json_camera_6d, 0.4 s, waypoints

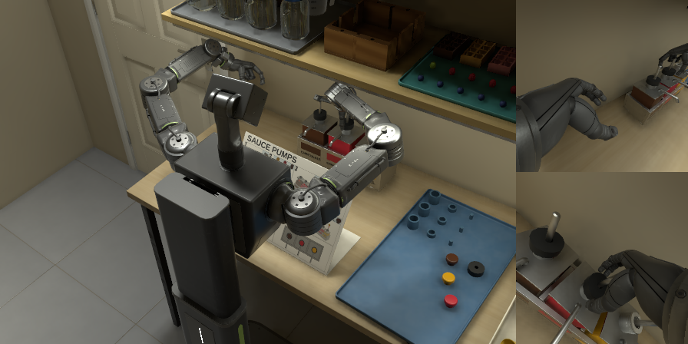R 302 -170 1969, 6 75 66, 55 -58 61, 54, tips 12 6 104, 20 72 105, 5 72 105, -8 34 54, -18 33 48. L -11 -315 2095, 44 89 11, -80 44 -42, 49, tips 13 -8 104, 20 -70 106, 5 -70 106, -8 -34 55, -18 -33 50. Base. Camera 1391, -6 -75 -66
{"right": {"position": [0.302, -0.170, 1.969], "rotation": [-0.835, -0.325, 0.444, 0.548, -0.578, 0.605], "gripper": 0.054, "thumb": [0.012, 0.006, 0.104], "index": [0.020, 0.072, 0.105], "middle": [0.005, 0.072, 0.105], "ring": [-0.008, 0.034, 0.054], "little": [-0.018, 0.033, 0.048]}, "left": {"position": [-0.011, -0.315, 2.095], "rotation": [0.418, -0.098, -0.903, -0.796, 0.439, -0.416], "gripper": 0.049, "thumb": [0.013, -0.008, 0.104], "index": [0.020, -0.070, 0.106], "middle": [0.005, -0.070, 0.106], "ring": [-0.008, -0.034, 0.055], "little": [-0.018, -0.033, 0.050]}, "base": [0.000, 0.000, 0.000]}

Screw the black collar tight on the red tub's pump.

{"right": {"position": [0.305, -0.169, 1.970], "rotation": [-0.980, 0.171, -0.099, -0.186, -0.633, 0.751], "gripper": 0.054, "thumb": [0.012, 0.006, 0.104], "index": [0.020, 0.073, 0.105], "middle": [0.006, 0.072, 0.105], "ring": [-0.008, 0.034, 0.055], "little": [-0.018, 0.033, 0.050]}, "left": {"position": [-0.011, -0.315, 2.094], "rotation": [0.419, -0.097, -0.903, -0.796, 0.439, -0.416], "gripper": 0.049, "thumb": [0.013, -0.008, 0.105], "index": [0.020, -0.070, 0.106], "middle": [0.005, -0.070, 0.105], "ring": [-0.008, -0.034, 0.055], "little": [-0.018, -0.032, 0.050]}, "base": [0.000, 0.000, 0.000]}
